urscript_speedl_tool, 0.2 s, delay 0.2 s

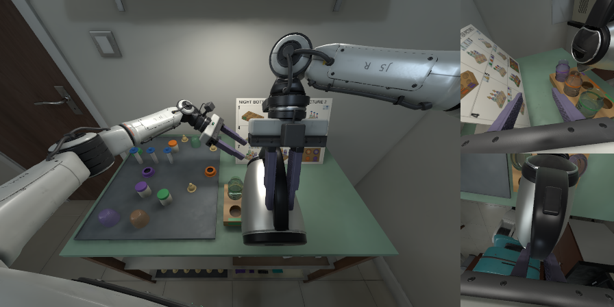R 99 288 156, 0 86 -51, 100 0 0, 28. L 48 414 453, 82 56 -16, -19 0 -98, 74. Base. Head 12 44. Camera 556, 0 70 72, 100 0 0

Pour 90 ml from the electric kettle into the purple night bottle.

speedl(in_tool([0.001, -0.002, -0.001, 0.00, -0.02, 0.00]), a=5) # right
rq_move(255) # right
speedl(in_tool([0.000, 0.000, 0.000, 0.00, 0.00, 0.00]), a=5) # left
rq_move(108) # left
set_base([0.000, 0.000, 0.00])
set_head([0.00, 0.00])
